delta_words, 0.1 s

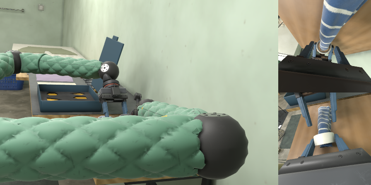R -19 436 1149, -39 59 71, 87 0 48, 63. L -47 410 1202, 27 76 -59, 91 0 42, 69. Camera 476, 3 24 97, 99 -11 0

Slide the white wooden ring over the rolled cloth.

R right 0 close 5 L left 6 up 4 away 11 tipaway 3 ccw 1 tipleft 1 open 4
